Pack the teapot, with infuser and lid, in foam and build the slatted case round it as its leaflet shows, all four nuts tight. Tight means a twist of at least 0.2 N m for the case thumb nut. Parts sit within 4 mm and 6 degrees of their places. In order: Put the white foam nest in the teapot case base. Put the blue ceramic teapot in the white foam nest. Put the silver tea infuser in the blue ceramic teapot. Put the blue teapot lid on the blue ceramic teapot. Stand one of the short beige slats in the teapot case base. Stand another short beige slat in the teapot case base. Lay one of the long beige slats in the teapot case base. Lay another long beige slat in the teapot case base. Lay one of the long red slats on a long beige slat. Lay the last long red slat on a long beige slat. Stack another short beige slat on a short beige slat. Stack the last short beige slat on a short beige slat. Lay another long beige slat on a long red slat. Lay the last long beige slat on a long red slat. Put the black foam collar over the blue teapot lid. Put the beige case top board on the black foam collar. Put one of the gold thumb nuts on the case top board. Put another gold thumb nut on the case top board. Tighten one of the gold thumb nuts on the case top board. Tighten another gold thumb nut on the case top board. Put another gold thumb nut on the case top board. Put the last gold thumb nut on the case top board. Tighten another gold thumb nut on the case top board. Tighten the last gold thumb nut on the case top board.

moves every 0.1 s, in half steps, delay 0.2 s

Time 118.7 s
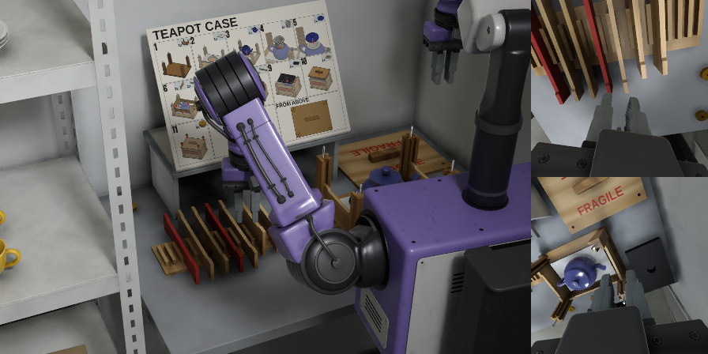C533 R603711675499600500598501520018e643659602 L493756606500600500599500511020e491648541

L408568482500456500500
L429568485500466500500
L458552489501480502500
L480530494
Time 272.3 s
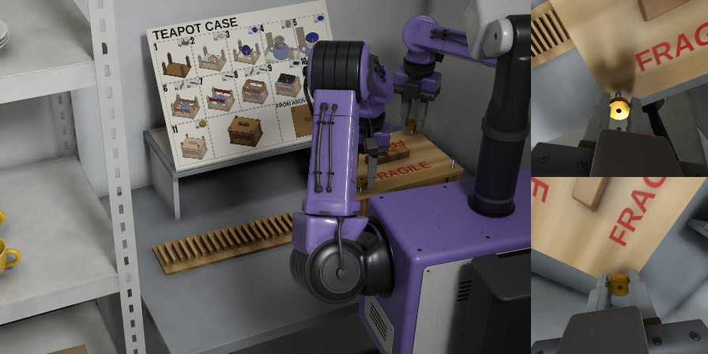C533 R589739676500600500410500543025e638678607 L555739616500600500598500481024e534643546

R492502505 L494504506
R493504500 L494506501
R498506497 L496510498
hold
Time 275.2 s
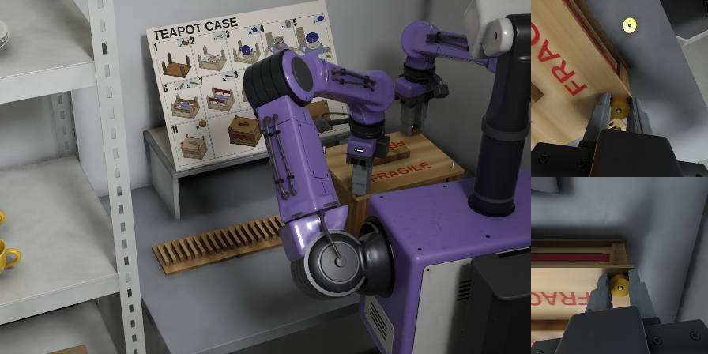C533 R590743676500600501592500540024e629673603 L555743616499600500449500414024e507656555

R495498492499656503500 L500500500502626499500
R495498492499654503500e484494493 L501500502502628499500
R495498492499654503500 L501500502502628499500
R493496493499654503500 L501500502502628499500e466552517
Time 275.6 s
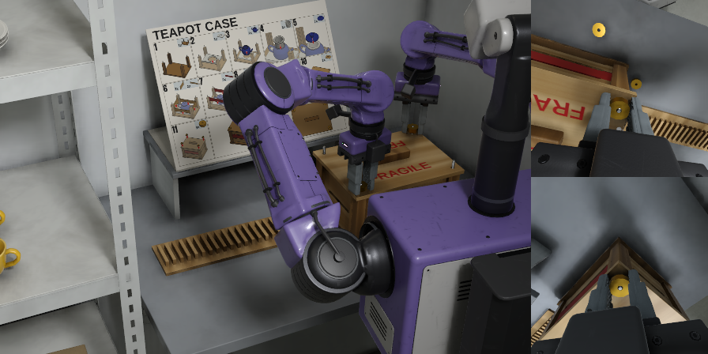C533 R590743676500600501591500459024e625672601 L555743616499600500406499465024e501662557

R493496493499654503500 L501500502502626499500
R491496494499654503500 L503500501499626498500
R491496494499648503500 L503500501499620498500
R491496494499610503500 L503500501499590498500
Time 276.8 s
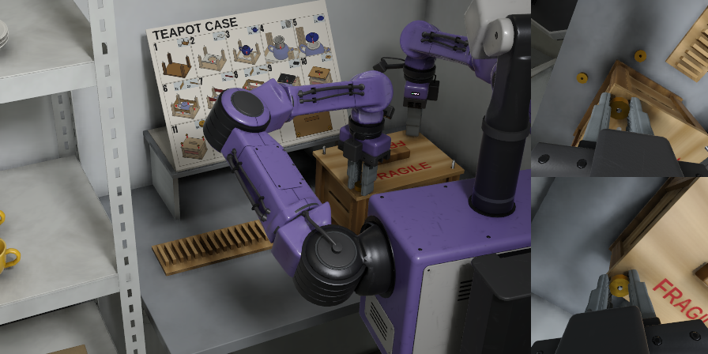C533 R589743675501600500476500403024e621673600 L554743616499600500431500572024e494673560

R500498500499364503500 L502498499500358500500
R503500501500360500500 L503498501500354500500e533448484
R501500502500358500500 L501500502500354500500
R500500500500358500500 L498498501500354500500
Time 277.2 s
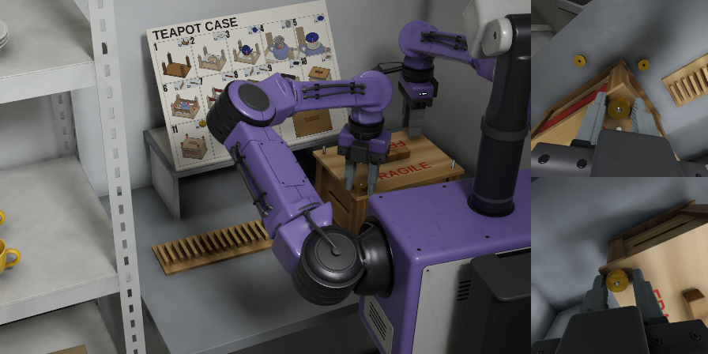C533 R588742674500600500535501406034e623672600 L555743616500600500402500517034e498666559

R497500499500358500500 L498498501500354500500
R500500500500358500500 L500498500500354500500e546452483
R500500500500358500500 L502498499500354500500
R503500501500358500500 L500500500500354500500
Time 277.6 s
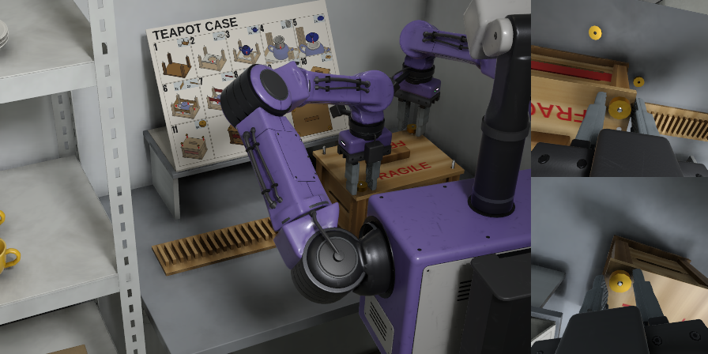C533 R589742675500600500590500456034e626672602 L555742616500600500418500443034e505658556

R500500500500358500500 L499500498500354500500
R502500499500358500500 L497500499500352500500
R500500500500358500500 L500498500500352500500
R500500500502358499500e524512511 L500498500500354500500
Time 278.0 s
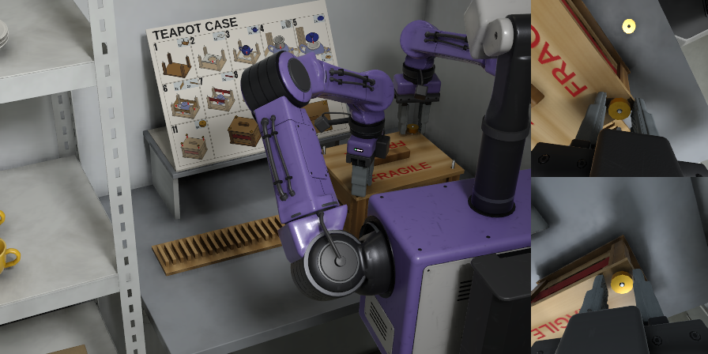C533 R589742675500600500595501530034e629673603 L555743616500600500482500402034e514651553

R500500500502360499500 L501498502500354500500
R500500500502360499500 L498500501500354500500
R500498500500358500500 L498500501500354500500
R499498498500358500500 L498500501500354500500e568486484
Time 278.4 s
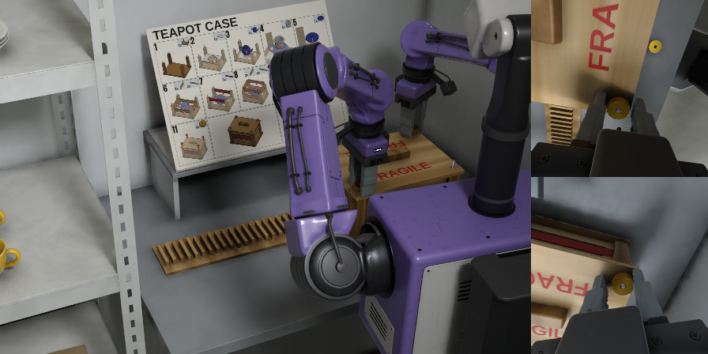C533 R589742676500600500549500587034e632675605 L555742617500600500557500418034e525646550

R500498500500358500500 L500498500500354500500e549490488
R500500500500358500500 L500498500500354500500e529496494
R500502500500358500500 L500498500500354500500e511498498
R500500500500358500500 L499500498500354500500e502500499
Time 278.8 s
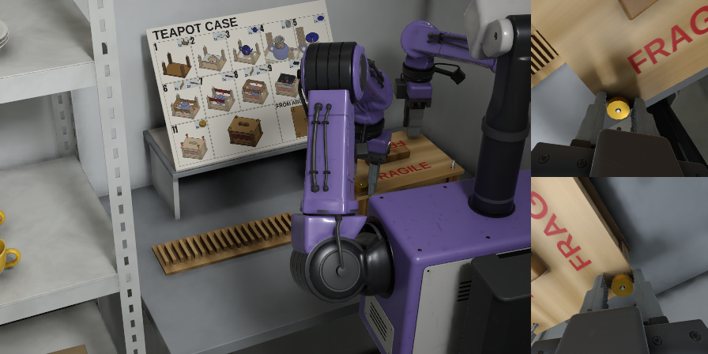C533 R589742676500600500475500597034e635677606 L555742617500600500598500483034e533644548

R498500501500366500500 L499500498500360500500e496500500
R500500500500400500500 L499500498500396500500
R500500500500448500466 L500500500500446500466
R500500500500518500500 L500500500500518500500
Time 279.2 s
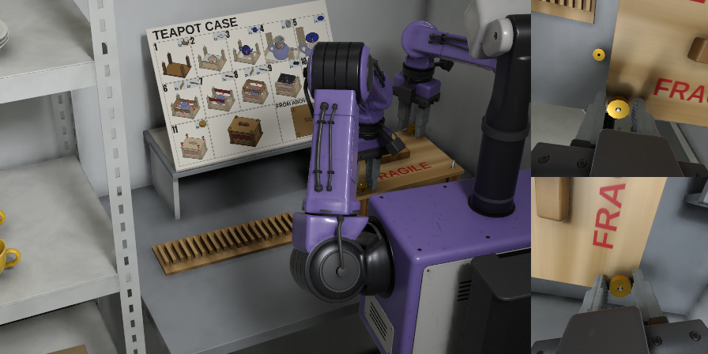C533 R588742676500600500421500561034e636679607 L555742617500600500588500548034e534644548

R497500499500576500500 L500500500500578500500e452508514
R499500498500616500500 L500500500500620500500
R499500498500634500500 L500500500500640500500
R499500498500640500500 L501500502500646500500
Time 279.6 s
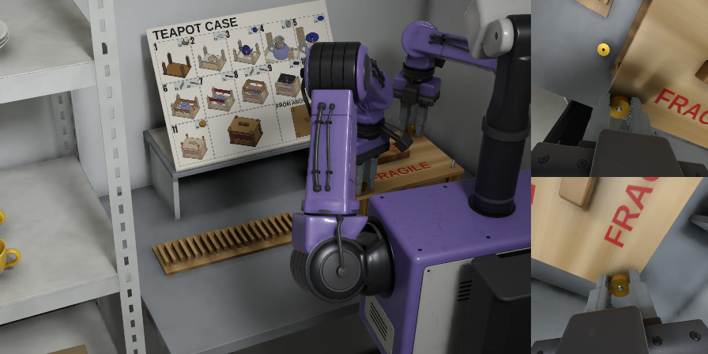C533 R588742676500600500415500553026e636680607 L555742617500600500582500557024e532645548

R501500497500642500500 L501500502500648500500
R501500497500644500500e489486493 L501500502500648500500e427536522
R501500494500644500500 L502500499500648500500
R501500494500644500500 L501502502500646500500
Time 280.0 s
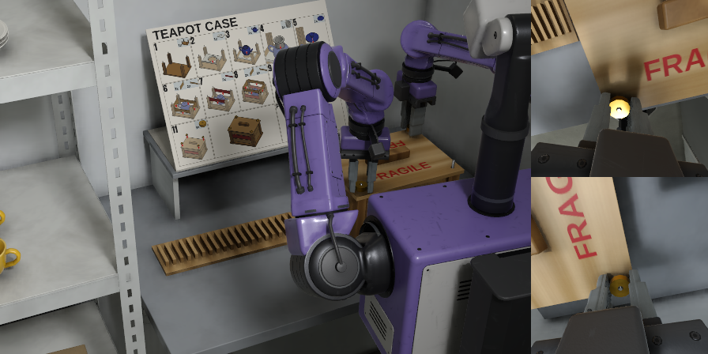C533 R589742677500600500472500596026e634677606 L555742617500600500599500486024e521647551

R502500492498642501500 L501502502500646500500
R502500492498642501500 L501502502500646500500e440550521
R499500491498642501500 L501500502500648500500
R497500492498642501500 L503500501500648500500
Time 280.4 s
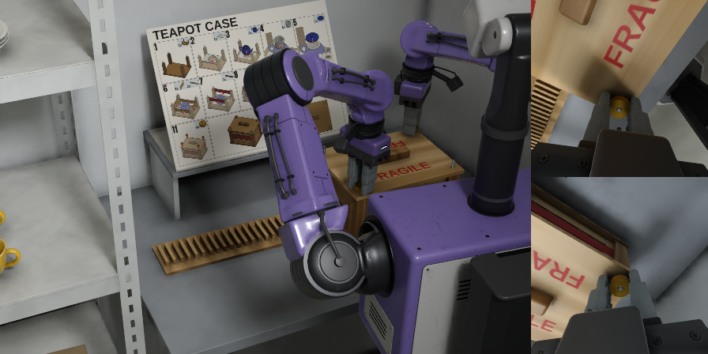C533 R590742677500600501554499584025e631674604 L555742617499600500552500414024e508655555

R496500493498642501500 L503500501499648498500e451556519
R496500493498642501500 L503500501499648498500
R496498493498644501500 L503502501499648498500
R496498493499644503500 L503502501501648497500e463558516
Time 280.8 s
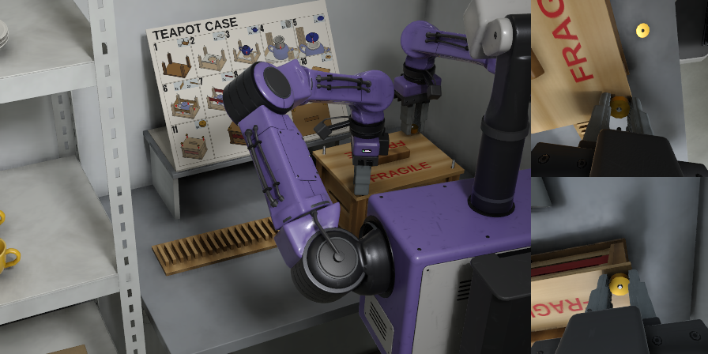C533 R590742676500600501597500524024e628673602 L555742616499600500476500403024e500663558

R495498492499644503500 L503502501501646497500
R496498493499642503500 L503502501502646499500e467562516
R496500493499642503500 L503502501502646499500
R496500493499642503500 L503502501502648499500
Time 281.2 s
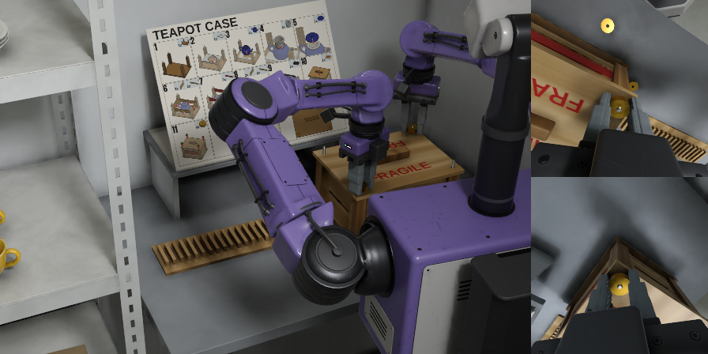C533 R590742675501600501587500450024e625672601 L555742616499600500414499448024e495671560

R496500493499642503500 L503502501499648498500e480560513
R496500493499642503500 L503502501499648498500
R496498493499636503500 L501502502499640498500
R496498493499600503500 L501502502502604499500
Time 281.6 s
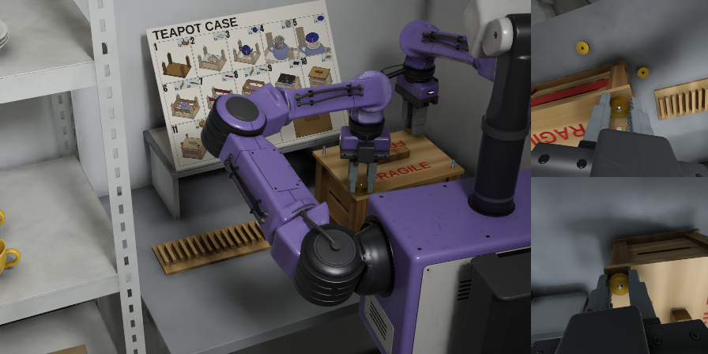C533 R589743675501600501529500404024e622672600 L554743616499600500403499524024e492680562

R496498493501560502500 L501502502502562499500
hold
hold
hold
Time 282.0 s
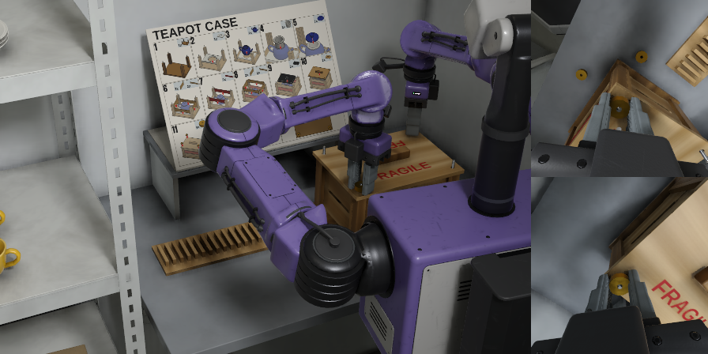C533 R589743675500600501477501403024e620672599 L554743617500600500429500570024e491684563

hold
R494498494497456499514 L501502502502456499515e502492499
R494498494497414499510 L501502502502412499510
R498498497500378500500 L502502499502374499500
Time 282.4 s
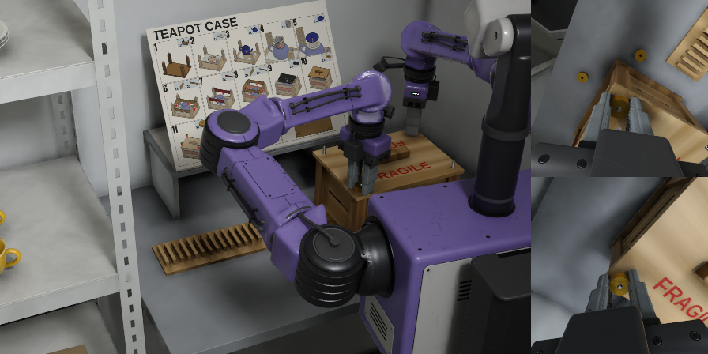C533 R589743675500600501475501403025e620672599 L554743617500600500430500572024e491684563

R500500500500364500500 L502500499500360500500e513452490
R500500500500360500500e525500510 L502498499500356500500
R500500500500358500500 L502498499500354500500
R500500500500358500500 L500498500500354500500
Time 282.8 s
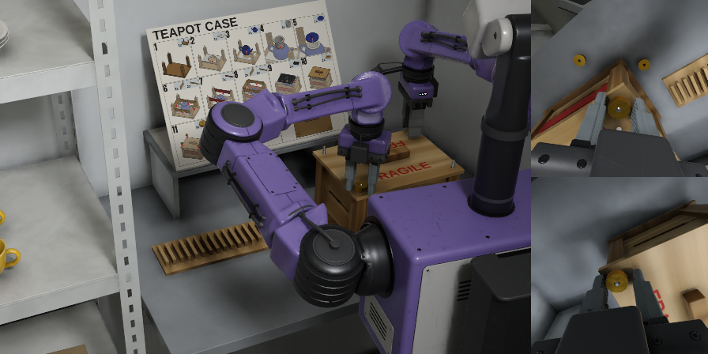C533 R588742675500600501535501406034e622672600 L555743616500600500402500518034e493677562

R500500500500358500500 L500498500500352500500e527446486
R502500499500358500500 L500498500500354500500
R502500499500358500500 L500498500500354500500
R500500500500358500500 L500498500500354500500e534448483
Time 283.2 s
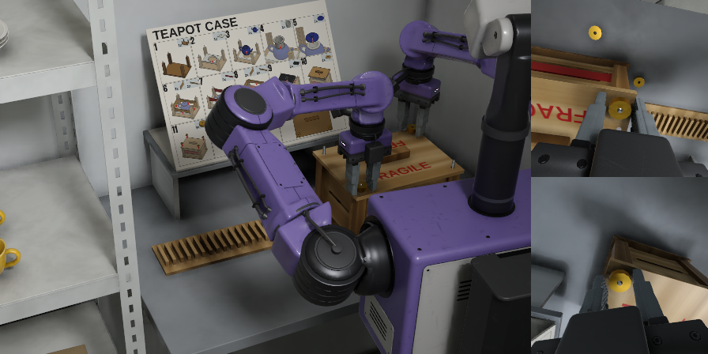C533 R589742675500600500590501456034e626672602 L555743616500600500418500443034e497669560

R500500500500358500500 L500498500500352500500
R500500500500360500500 L500500500500352500500
R500500500500360500500 L500500500500354500500e546450483
R500500500500360500500 L499500498500354500500
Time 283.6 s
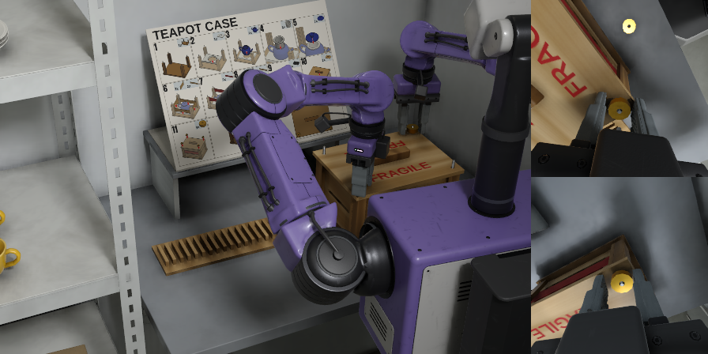C533 R589742675499600500595501530034e629674603 L555743616500600500483500402034e503661557

R500498500500358500500 L499498498500354500500
R500498500502358499500 L499500498500354500500e557456481
R500498500502358499500 L500498500500354500500
R499500498500358500500 L500500500500354500500
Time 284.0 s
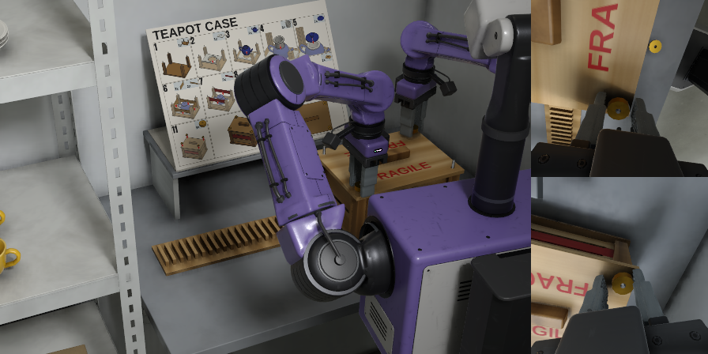C533 R589743676500600500557501582034e631675604 L555743617500600500549500413034e509655555

R500500500500358500500 L500498500500354500500
R500500500500358500500e521518511 L500500500500354500500e568472481
R500500500500358500500 L500498500500354500500
R500500500500358500500 L500500500500354500500
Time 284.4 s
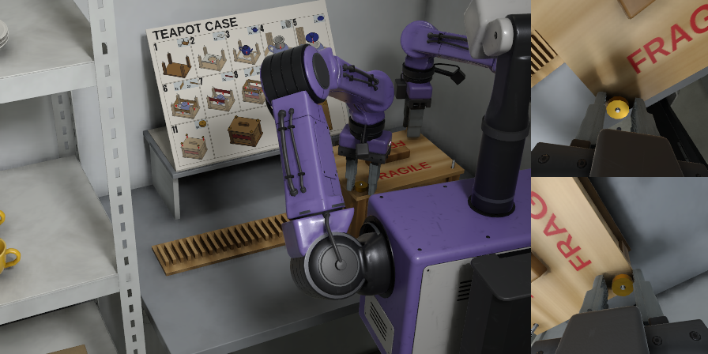C533 R589742676500600500475500597034e634677606 L555743617500600500598500482034e521647551

R500500500500366500500 L498498501500360500500
R500500500500400500500 L498500501500396500500
R500500500502448499466 L500498500500446500466
R500500500502518499500 L500500500500520500500
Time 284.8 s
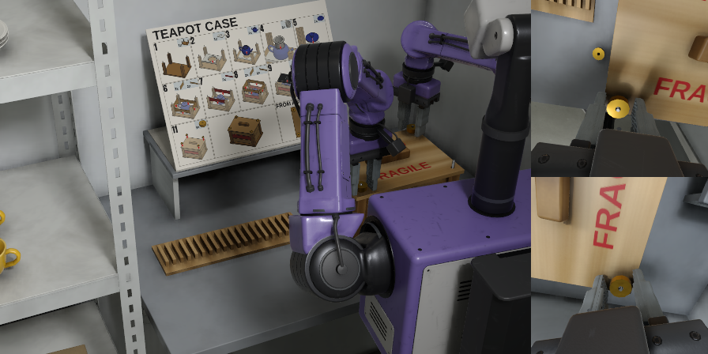C533 R588742676500600500416501554034e637680607 L555743617500600500583500556034e532645548

R497500499500576500500 L500500500500580500500e455508511
R497500499501616502500 L501500502500622500500
R497500499501634502500 L501500502500640500500
R499500498500640500500 L501502502500646500500
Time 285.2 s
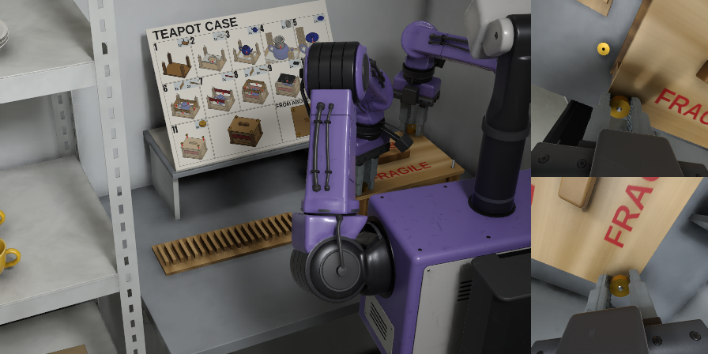C533 R588742676501600500420500560026e636679607 L555743617500600500586500550024e529645549

R501500497498644501500e487490494 L501502502500648500500
R501500497498644501500 L501502502502648499500
R500500496498644501500 L501502502502650499500e424542522
R501500494498644501500 L501502502499650498500
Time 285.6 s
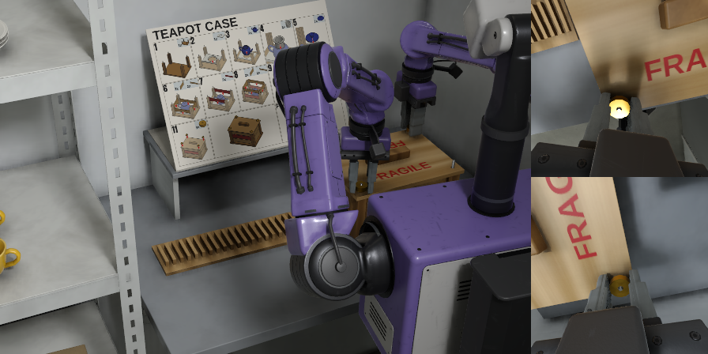C533 R589742677500600500481500598026e634677606 L555743617499600500597500477024e518649552

R500500493498644501500 L501502502499650498500
R499500491498644501500 L501502502499648498500
R499500491498642501500 L501502502502648499500e440552521
R499500491498642501500 L501500502502648499500
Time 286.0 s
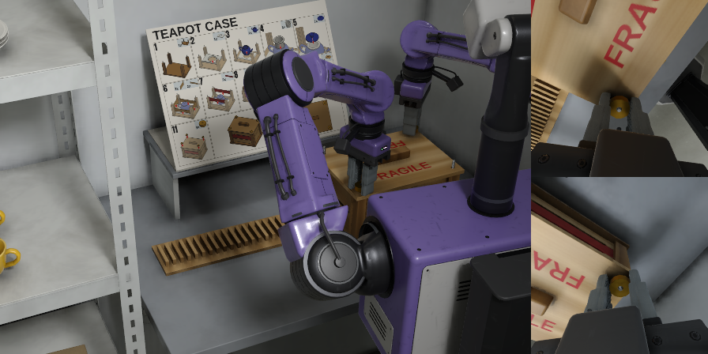C533 R589742677500600501554500584026e631675604 L555743617499600499552500415024e508655555

R496500493498642501500 L503500501501650497500
R496500493497644502500 L503500501501650497500e455558519
R497500492498644501500 L503500501501650497500
R496500493499644503500 L504500500501648497500
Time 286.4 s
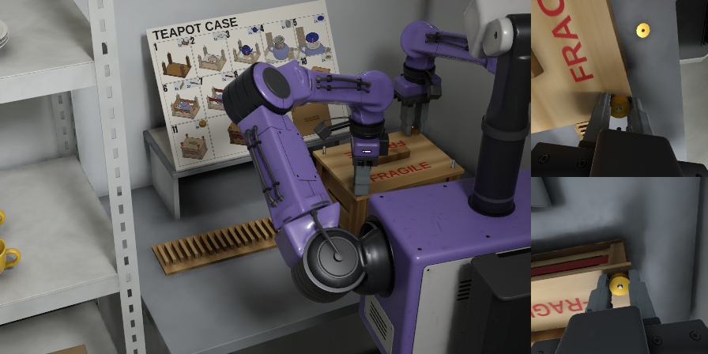C533 R590743676500600501597499524024e628673602 L555743616499600500477500403024e500663558

R496500493499644503500 L504500500500648500500e466562517
R496500493499644503500 L503500498500648500500
R495500492499644503500 L502500499500650500500
R495500492499642503500 L502500499499650498500
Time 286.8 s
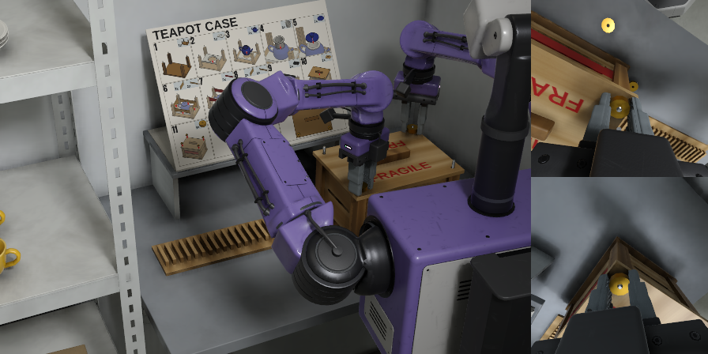C533 R590743675501600501587500450024e625672601 L555743616499600500415499448024e495672560

R495500492499642503500 L502500499499650498500e479558511
R493500493501642502500 L502500499499648498500
R493500493501636502500 L502500499501640497500
R493500493501602502500 L502500499501604497500
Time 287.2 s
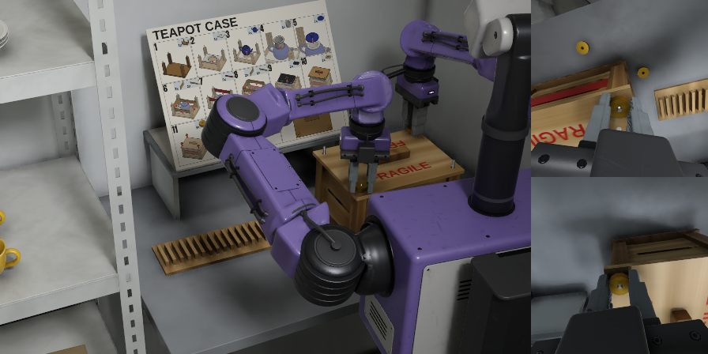C533 R589743675500600500538500407024e622672600 L555743617499600500401499514024e493678562

L500500500501564497500
hold
hold
hold
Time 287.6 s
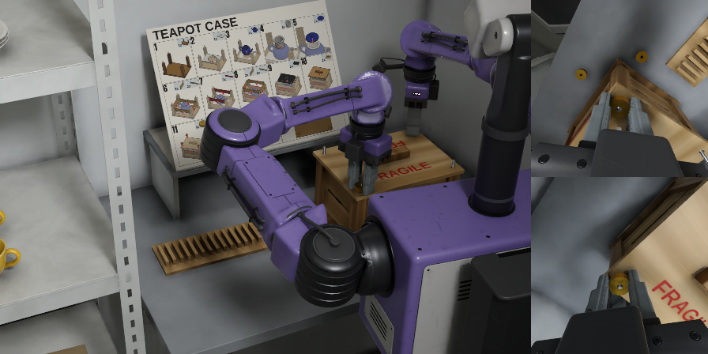C533 R589743675500600501479501402024e620672599 L554743617499600500427500569024e491684563

hold
R494500494498458501514 L500500500502456499514e502492499
R494500494498416501510 L500500500502412499510
R499498498500380500500e522500510 L500500500502374499500
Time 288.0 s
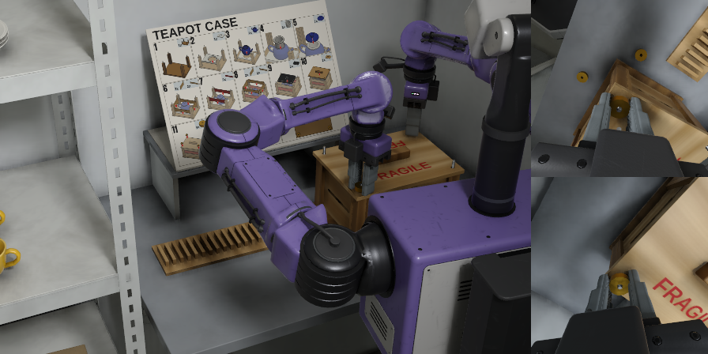C533 R588743675500600501476501403028e620672599 L554743617500600500430500572024e491684563

R502500499500366500500 L502500499499360498500
R503500501500360500500 L503500501499356498500e517450489
R502498499500358500500 L500498500500354500500
R500498500500358500500 L497498499500354500500e521450489
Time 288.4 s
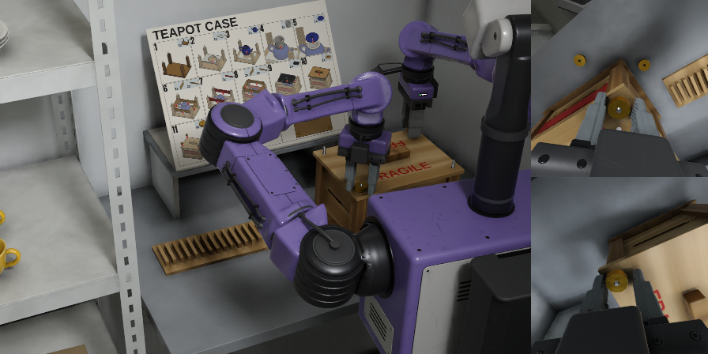C533 R588743674500600501535501406034e623672600 L555743616500600500401500517034e493677561

R497500499500358500500 L497498499500354500500
R500500500500358500500 L500500500500354500500
R500500500500358500500 L500500500500354500500e531448485
R501500502500358500500 L500500500500354500500
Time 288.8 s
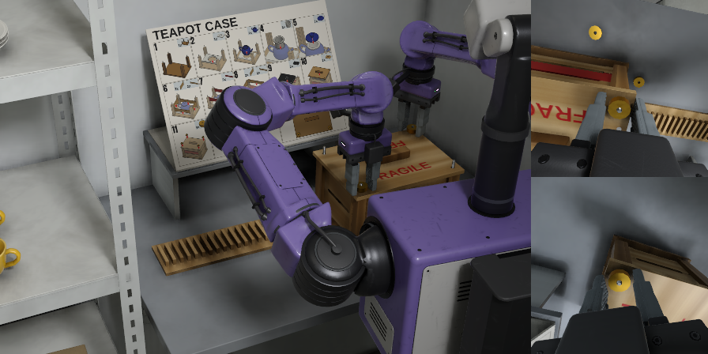C533 R589743675499600500590501456034e626673602 L555743616500600500418500443034e496669559

R500500500502358499500 L500498500500354500500
R500500500502358499500 L500498500500354500500e543450485
R500500500500358500500 L500500500500354500500
R500500500500360500500 L500500500500352500500
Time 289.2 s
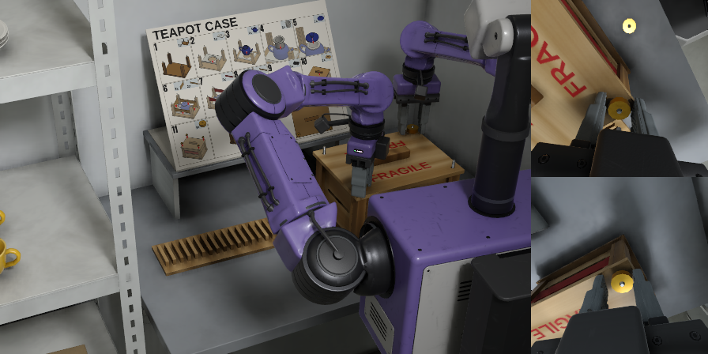C533 R589743675500600500595500530034e629673603 L555743616500600500482500402034e502661557

R500500500500360500500 L499500498500354500500
R500500500500358500500 L500498500500354500500e557456481
R499500498500358500500e524516511 L497498499500354500500
R499500498500358500500 L498498501500354500500
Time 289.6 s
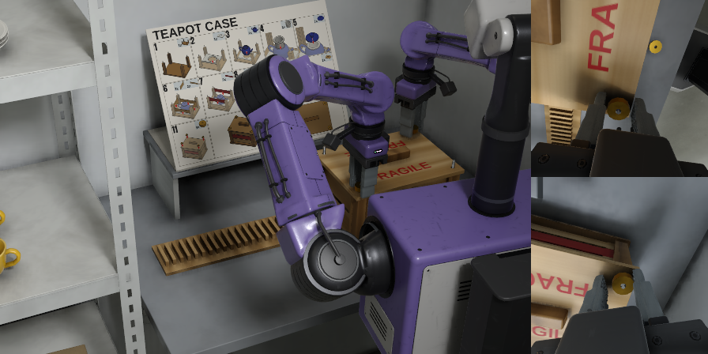C533 R589743676500600500549500587034e632675604 L555743617500600500557500418034e511653554

R500498500500358500500 L498498501500352500500
R500498500502358499500 L500498500500354500500
R502500499500358500500 L500498500500354500500
R501500497500358500500 L500500500500354500500e568480481
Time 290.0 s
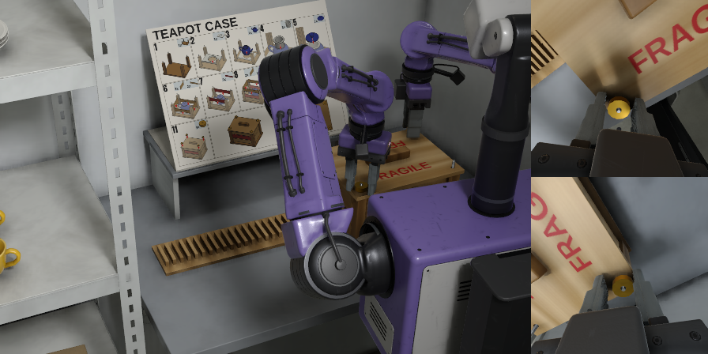C533 R589743676500600499475501597034e635678606 L555743617500600500598500483034e521648551

R502500499500366500500 L498500501500360500500
R500500500500402500500 L498500501500396500500
R500500500500448500466 L498498501500446500466
R500500500500518500500 L500500500500520500500
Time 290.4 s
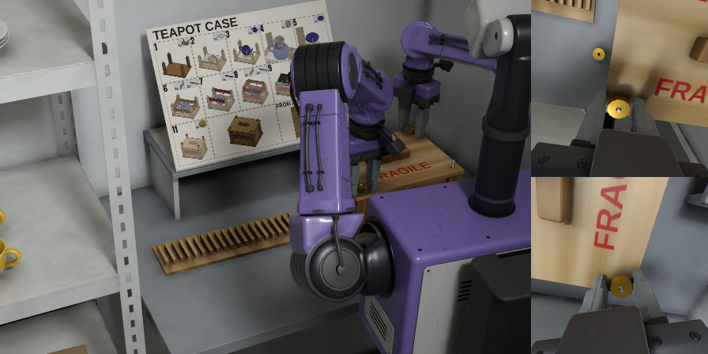C533 R588743676500600500421501561034e636679607 L555743617500600500587500549034e529645549

R498500501501576502500 L502500499502580499500
R498500501501616502500 L502500499500622500500
R500500500500634500500 L502500499500640500500e426520518
R502500499500640500500 L502500499500644500500
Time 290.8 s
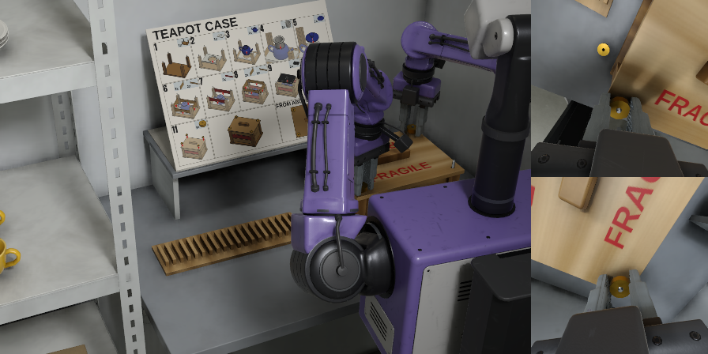C533 R588743676500600500420500560026e636678607 L555743617500600500587500550024e528646549

R502500499500642500500e489488493 L502500499500646500500
R502500496500642500500 L502500499500646500500
R502500496500642500500 L500500500500648500500
R501500494500642500500 L500500500500648500500
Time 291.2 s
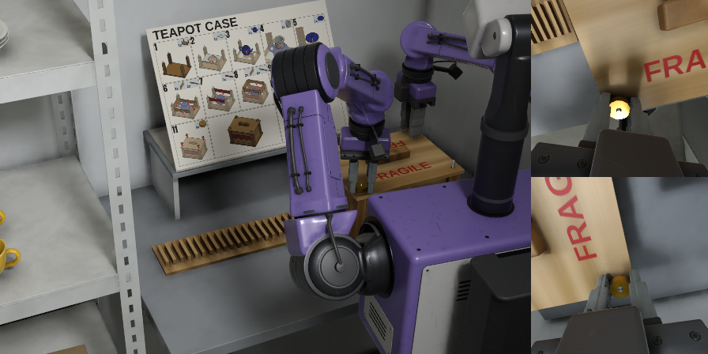C533 R588743677500600500481500598026e634676605 L555743617500600500597500476024e517649552

R500500493498642501500 L500500500500646500500e436548521
R499500491497642499500 L499500498500646500500
R499500491497642499500 L500500500500646500500
R496500490497642499500 L500500500499646498500
